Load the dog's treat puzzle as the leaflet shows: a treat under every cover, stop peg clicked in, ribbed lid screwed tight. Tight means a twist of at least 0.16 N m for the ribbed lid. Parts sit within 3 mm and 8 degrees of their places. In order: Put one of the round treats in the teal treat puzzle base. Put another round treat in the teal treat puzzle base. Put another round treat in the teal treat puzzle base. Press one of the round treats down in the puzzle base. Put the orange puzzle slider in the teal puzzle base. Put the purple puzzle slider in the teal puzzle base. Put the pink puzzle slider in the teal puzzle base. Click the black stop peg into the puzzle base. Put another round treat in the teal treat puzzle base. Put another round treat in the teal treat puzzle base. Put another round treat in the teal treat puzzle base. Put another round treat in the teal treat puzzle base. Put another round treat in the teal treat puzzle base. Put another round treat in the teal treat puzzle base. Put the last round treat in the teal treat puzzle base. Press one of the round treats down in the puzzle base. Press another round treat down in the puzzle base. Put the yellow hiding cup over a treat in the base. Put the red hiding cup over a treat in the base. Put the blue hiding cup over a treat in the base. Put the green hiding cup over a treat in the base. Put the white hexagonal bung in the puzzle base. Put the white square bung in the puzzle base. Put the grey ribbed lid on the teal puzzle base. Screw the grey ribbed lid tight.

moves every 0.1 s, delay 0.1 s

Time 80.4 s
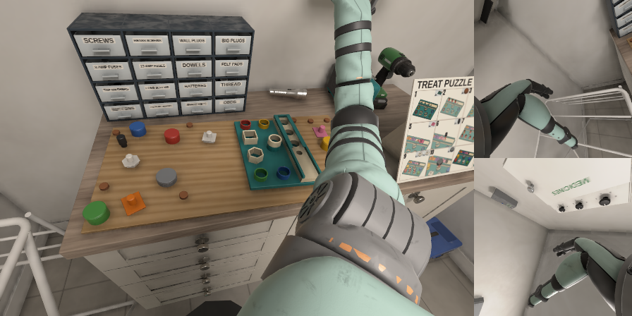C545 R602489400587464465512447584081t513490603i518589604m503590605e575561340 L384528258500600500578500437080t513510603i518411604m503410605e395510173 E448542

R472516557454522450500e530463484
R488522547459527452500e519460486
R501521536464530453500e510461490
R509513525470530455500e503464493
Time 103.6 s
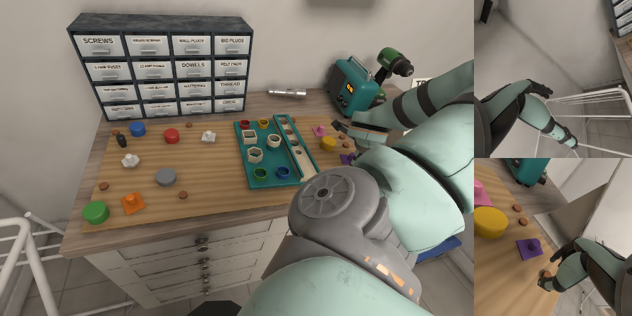C545 R603610355500600501594500534022t513515604i513563605m505536562e591506305 L384528258500600500578500437080t513510603i518411604m503410605e395510173 E448542

R503504496500502499500
R501500498500501499500
hold
hold
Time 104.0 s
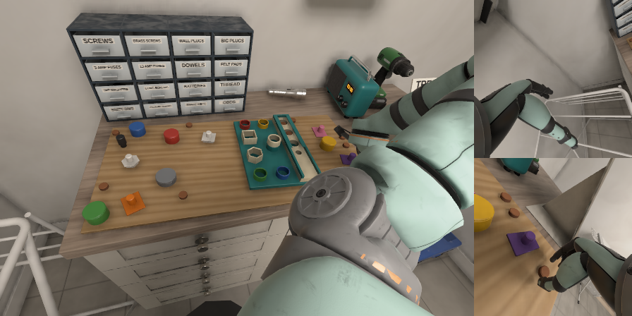C545 R604612353500600500595500530022t513515604i513563605m505536562e590506306 L384528258500600500578500437080t513510603i518411604m503410605e395510173 E448542

hold
hold
R500499499
hold
R500499499
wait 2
R500504499t500503500i500497500
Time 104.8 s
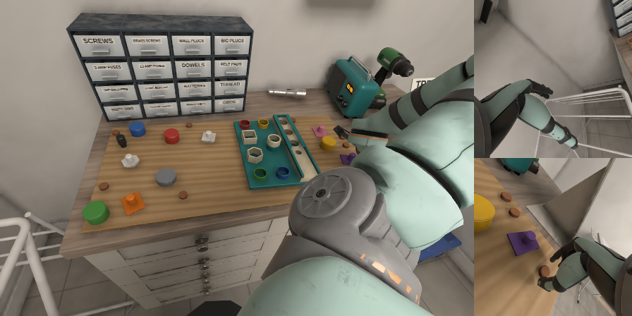C545 R603612353500600500595500530022t513515604i513563605m505536562e590507307 L384528258500600500578500437080t513510603i518411604m503410605e395510173 E448542

R499509498t500505500i500495500
R499506498t500505500
Rt500504500i500495500
Rt500504500i500495500
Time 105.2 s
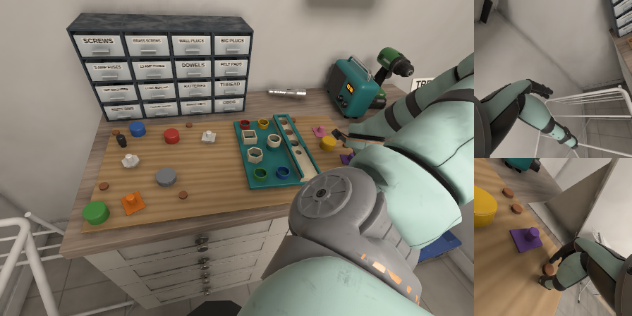C545 R603615353500600500595500530017t513519604i513560605m505536562e590508309 L384528258500600500578500437080t513510603i518411604m503410605e395510173 E448542

Rt500504500i500495500
Rt500504500i500495500
Rt500501500i500498500
Rt500505499i501493498m500500499
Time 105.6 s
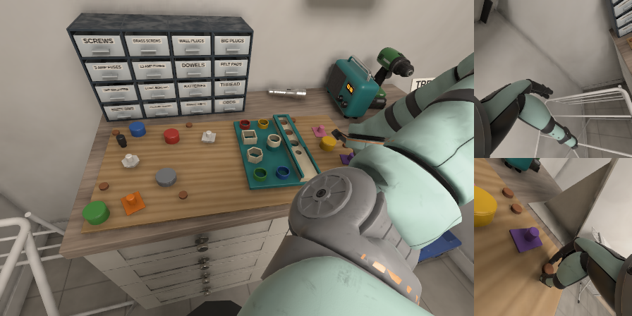C545 R603615353501600500595499530011t513523604i513556606m505536562e590508309 L384528258500600500578500437080t513510603i518411604m503410605e395510173 E448542

R499498499500499501500t501508498i502489497m500500497
R498494501500496501500
R495488503500493500500i501492498m500500497
R486483509500488500500m500500497
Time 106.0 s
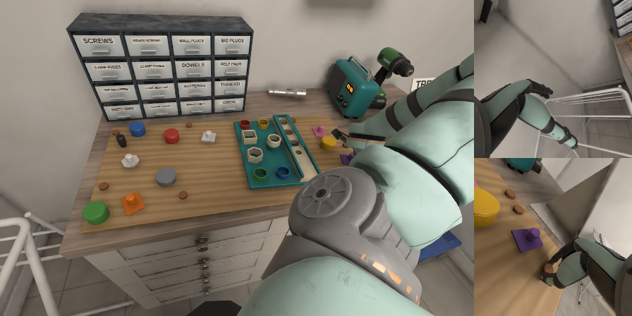C545 R602614354500600500594500534009t513524604i513553605m506536559e590507307 L384528258500600500578500437080t513510603i518411604m503410605e395510173 E448542

R478481515500484500500
R474483518500483500500m500500497
R472485519501482500500e499498497
R471487519501482501500e500500499
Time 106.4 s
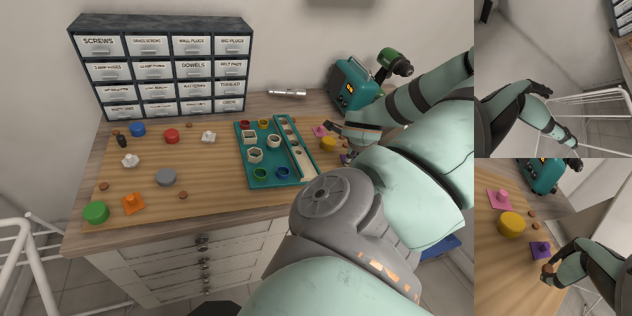C545 R592607361501600500583500556009t513524604i513554605m506536556e589504306 L384528258500600500578500437080t513510603i518411604m503410605e395510173 E448542

R470488518500483501500t501508498m500500498e499501502
R469490516500483500500e499501505
R469491515501483500500e499502506
R468492515501483501500m500501499e499503507
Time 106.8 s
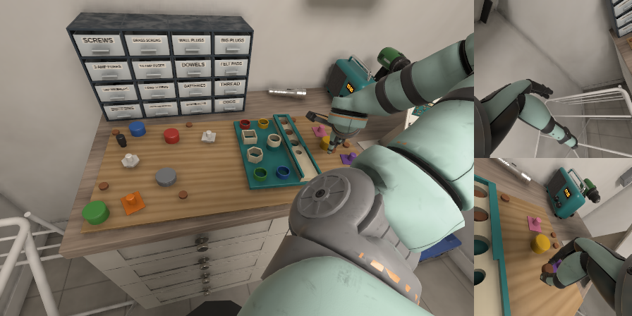C545 R579602369501600500565500576009t513524604i513554605m506536554e588504307 L384528258500600500578500437080t513510603i518411604m503410605e395510173 E448542

R467493515500482501500e498505509
R467495515500482500500e498506511
R468499514500483500500
R473506512500483501500
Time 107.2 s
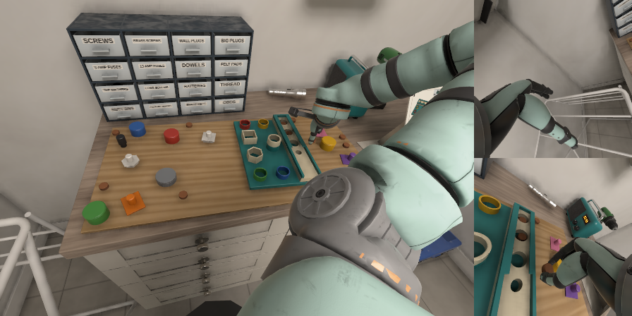C545 R564600377501600500543500591009t513524604i513554605m506537553e587507312 L384528258500600500578500437080t513510603i518411604m503410605e395510173 E448542

R480513509501483501500
R490512504501488501500
R497507500500493501500
R501503498
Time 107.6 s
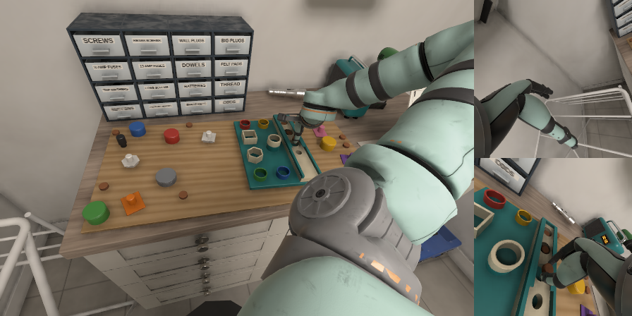C545 R556606380500600500523500597009t513524604i513554605m506537553e587510316 L384528258500600500578500437080t513510603i518411604m503410605e395510173 E448542

hold
hold
hold
R500499499t500506499i500495499
R499500498t500502500i500498500
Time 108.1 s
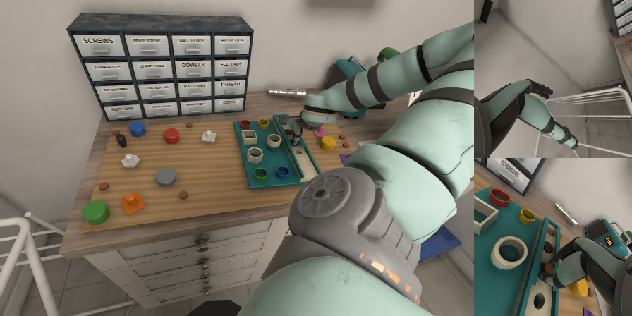C545 R557606380500600500521500598009t513524604i513554605m506537553e587510317 L384528258500600500578500437080t513510603i518411604m503410605e395510173 E448542

Rt500499500i500501500
Rt500498500
Rt500498500i500502500
Rt500498500i500502500
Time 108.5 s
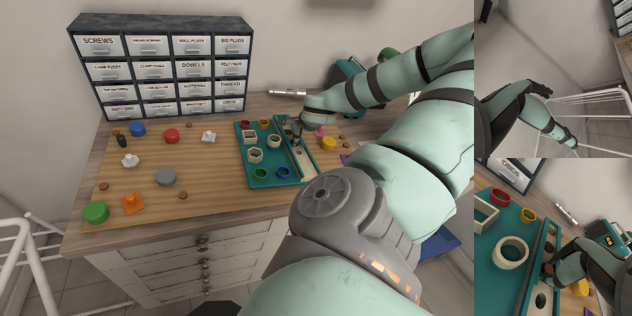C545 R556607380500600500521500598012t513522604i513555605m506537553e587511317 L384528258500600500578500437080t513510603i518411604m503410605e395510173 E448542

Rt500495500i500506500m500500501
Rt500494500i500507500m500499505
Rm500500505
Rm500500505
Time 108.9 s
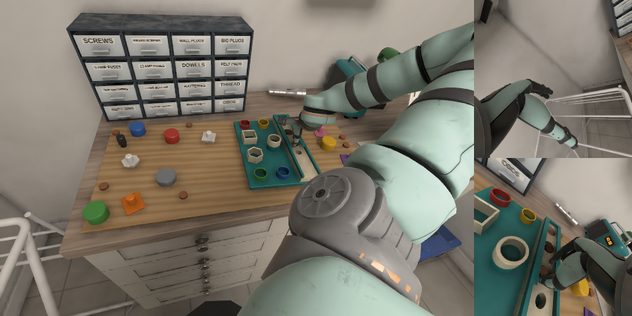C545 R556607380500600500521500598019t513517604i513561605m506537556e587511317 L384528258500600500578500437080t513510603i518411604m503410605e395510173 E448542

Rm500500505
R500498499t500499500
R500492501
R500486504
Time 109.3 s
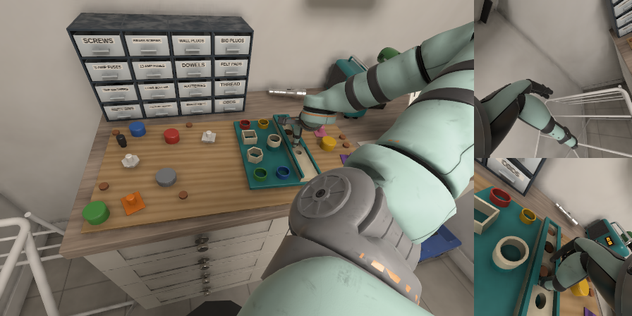C545 R556606380500600500521501598022t513516604i513563605m506537562e587510317 L384528258500600500578500437080t513510603i518411604m503410605e395510173 E448542

R500484505
R499484505
R499484505
R499485505
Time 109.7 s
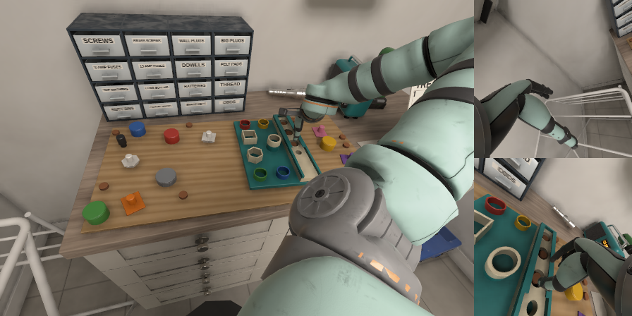C545 R556600383500600500521500598022t513515604i513563605m506537562e586508315 L384528258500600500578500437080t513510603i518411604m503410605e395510173 E448542

R500490502
hold
R500498499
hold
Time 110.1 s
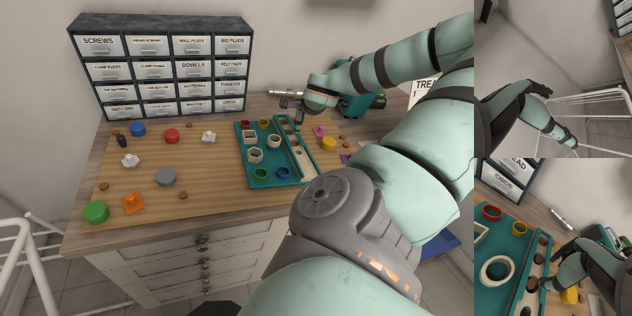C545 R556597384500600500521500598022t513515604i513563605m506537562e586507314 L384528258500600500578500437080t513510603i518411604m503410605e395510173 E448542

Ri500501500
Rt513505500i500509500m499500505
Rt535523494i502528496m498509527
Rt544541481i505543488m497544543
Rt532554467i508543480m498582526
Rt505553462i507528483m500584497
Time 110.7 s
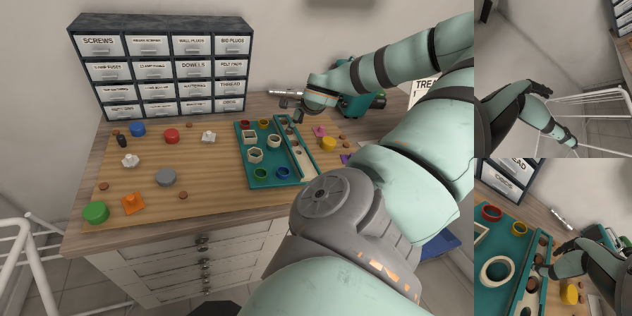C545 R556597384500600500521500598024t552541596i515597600m503557600e586507314 L384528258500600500578500437080t513510603i518411604m503410605e395510173 E448542

Rt490537472i505514489
Rt493516486i503507494m501513492
Rt497503498i499494505m500495504
Rt498489508i493469520m499463517
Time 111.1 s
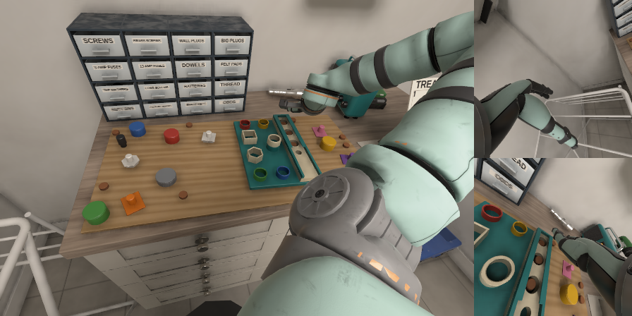C545 R556597384500600500521500598025t552584563i522618584m504624591e586507314 L384528258500600500578500437080t513510603i518411604m503410605e395510173 E448542

Rt489477512i492441523m500427501
Rt478466508i495434513m502423471
Rt471463497i499450502m502448461
Rt477473493
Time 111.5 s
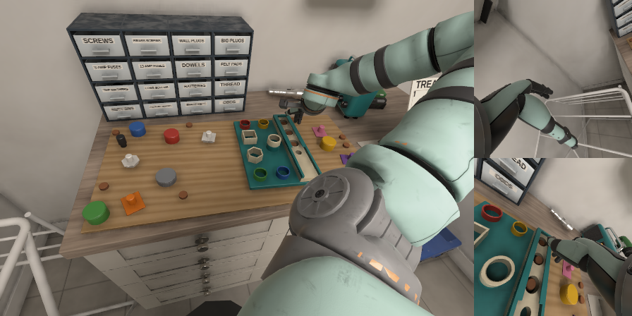C545 R556597384500600500521500598000t536559575i513557608m504545585e586507314 L384528258500600500578500437080t513510603i518411604m503410605e395510173 E448542

Rt488485495i501490498
Rt494494497i500497499m500499494
Ri500498499
R500501504t498499499i500499500m500500496
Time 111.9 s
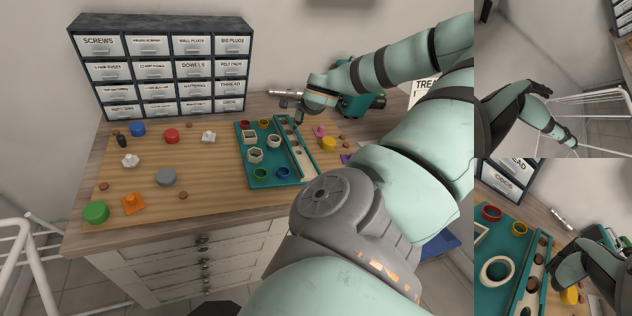C545 R556597384500600500521500598000t519538569i514541605m505536565e586507314 L384528258500600500578500437080t513510603i518411604m503410605e395510173 E448542

R500505509
R501511514i500499500
R501516516
R500516514
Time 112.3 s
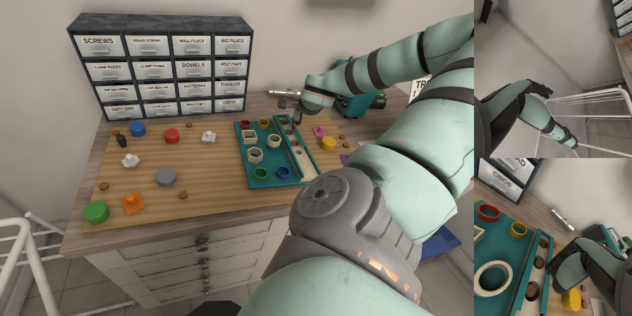C545 R556600388500600499521501598000t518538568i514541605m505536562e585510318 L384528258500600500578500437080t513510603i518411604m503410605e395510173 E448542

R500513509501500500500
R500510503
R500507499
R500505498
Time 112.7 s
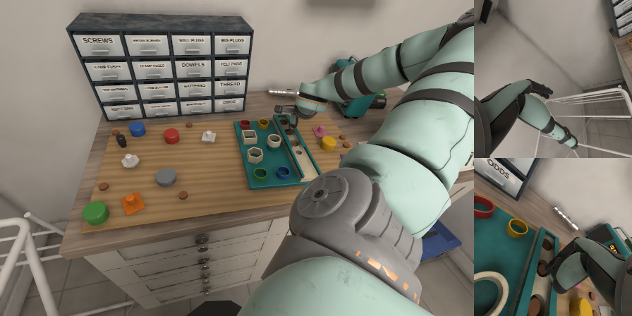C545 R556608393500600500521500598000t518538568i514540605m505536562e584515324 L384528258500600500578500437080t513510603i518411604m503410605e395510173 E448542

R501503499
hold
R500501498
R499501498
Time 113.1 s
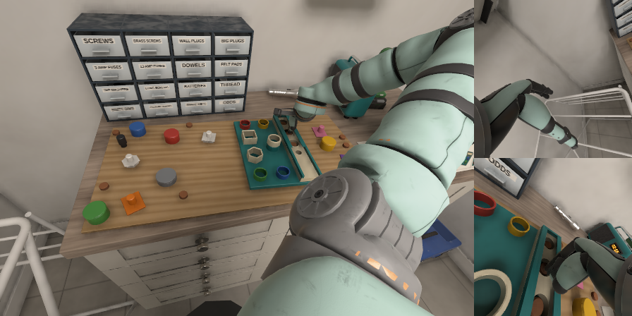C545 R556609393500600500521500598000t518538568i515539604m505536562e584516325 L384528258500600500578500437080t513510603i518411604m503410605e395510173 E448542

R497501498i500501500
hold
R499500498i500502501
R500496498
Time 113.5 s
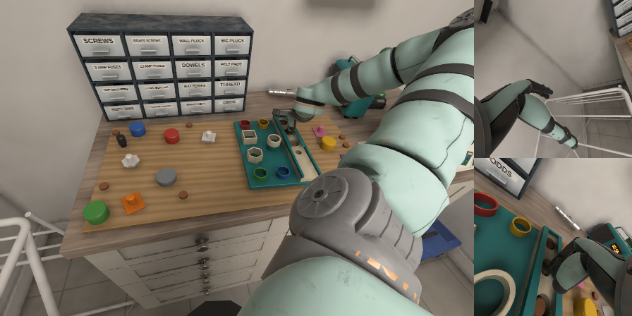C545 R555609393500600500521500598000t518537568i515538604m505536562e584516325 L384528258500600500578500437080t513510603i518411604m503410605e395510173 E448542

R500492499
R500485499
R500480498i499500500
R500485497e503497494
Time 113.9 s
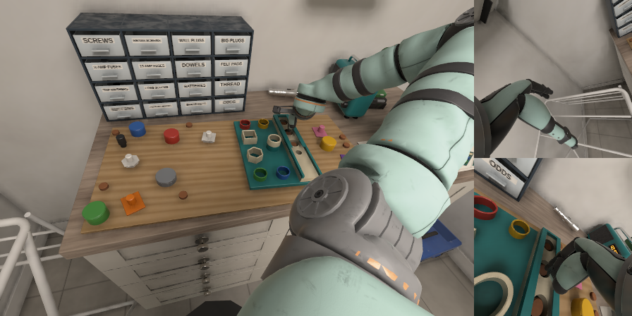C545 R555605393500600500521500598000t518537568i515540605m505536562e584513322 L384528258500600500578500437080t513510603i518411604m503410605e395510173 E448542

Re503501498
hold
hold
R496494497500501500500
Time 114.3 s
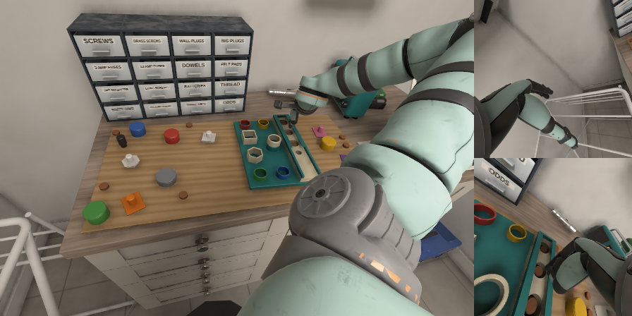C545 R555603393500600500521500598000t518537568i514540605m505536562e585514322 L384528258500600500578500437080t513510603i518411604m503410605e395510173 E448542

R490489492500502500500
R482488486500503500500
R476489483500503500500
R477491484500502500500
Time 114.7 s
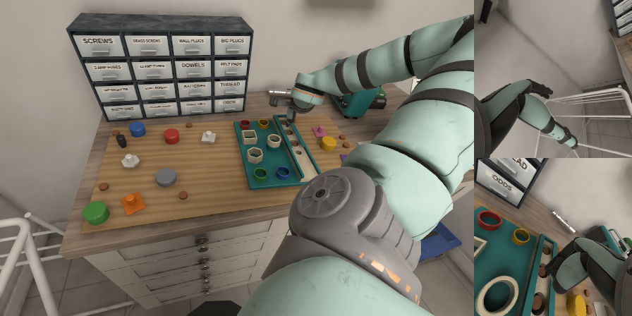C545 R548599389500600500525500597000t518537568i514540605m505536562e585512321 L384528258500600500578500437080t513510603i518411604m503410605e395510173 E448542

R482493487500501500500
R490496493
R497498497
R500498498500500500500
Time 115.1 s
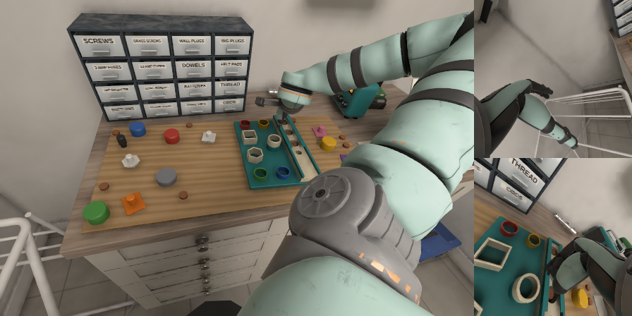C545 R542597385500600500526500597000t518537568i514540605m505536562e584512321 L384528258500600500578500437080t513510603i518411604m503410605e395510173 E448542

hold
hold
Rt500500506i499507502m500500503
Rt498493524i499521504m500503518
Rt496472536i502537502m499521536
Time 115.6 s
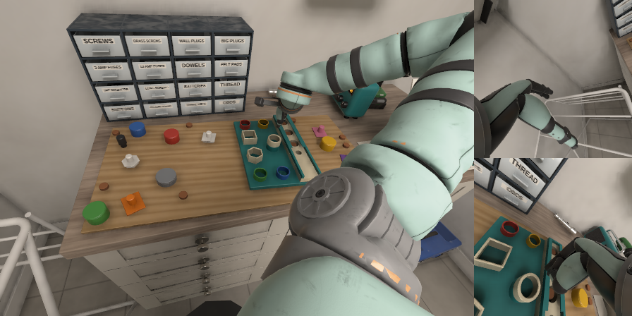C545 R542597384500600500526500597000t518537575i513547607m505536567e584512321 L384528258500600500578500437080t513510603i518411604m503410605e395510173 E448542

Rt496458530i504540499m500541538
Rt497458514i505526498m499549525
Rt499474501i505518496m502533508
Rt499488497m501519500
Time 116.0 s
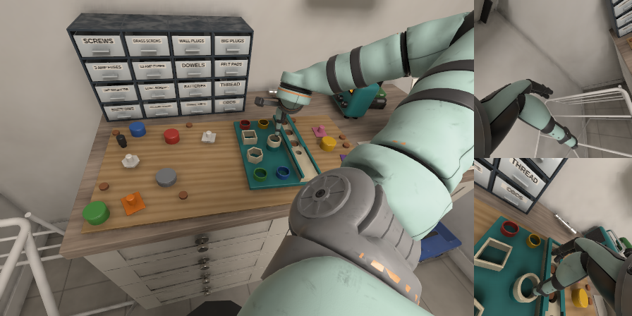C545 R542597384500600500526500597071t513497605i517583606m504578606e584512321 L384528258500600500578500437080t513510603i518411604m503410605e395510173 E448542

hold
hold
Rt500499500
hold
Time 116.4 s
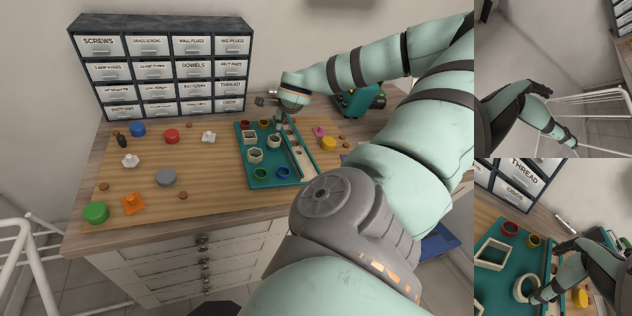C545 R542597384500600500526500597081t513490603i520589604m505589605e584512321 L384528258500600500578500437080t513510603i518411604m503410605e395510173 E448542

hold
hold
R495497496500502500500t500503501i500495501m500496500
R488495492500503500500t500508501i500489501m500491500
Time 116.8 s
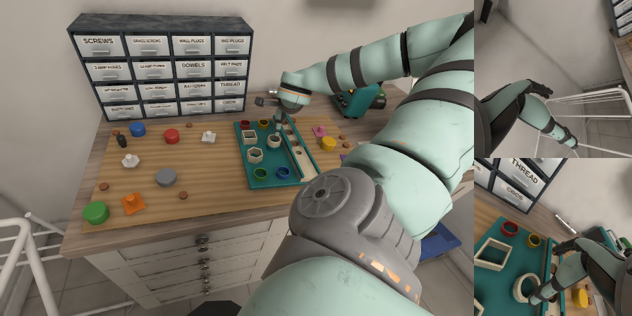C545 R541597384500600500527500596081t513490603i520588605m505589605e584513322 L384528258500600500578500437080t513510603i518411604m503410605e395510173 E448542

R477496486500504500500t500512501i500486501m500487500
R466497480500505500500t500512500i500488500m501487500
R458498478500505500500t500511500i500489500m501487501
R453499479500506500500t500511500i500489500m500488500
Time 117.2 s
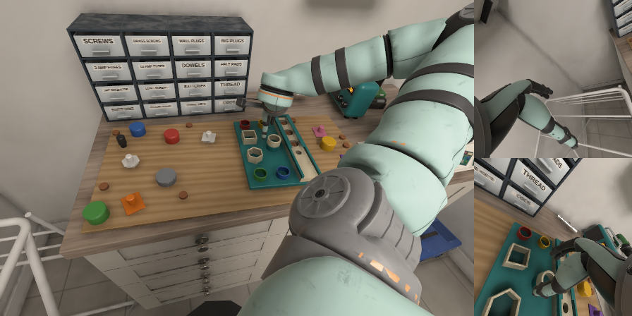C545 R527596377500600500534500594057t513504604i520572605m506574605e581518329 L384528258500600500578500437080t513510603i518411604m503410605e395510173 E448542

R450500481500506500500t500506500i500495500m500495500
R450501484500505500500t500505500i500496500m500495500
R450501484500505500500t500504500e460541533
R450502482500506500500t500504500e452533529
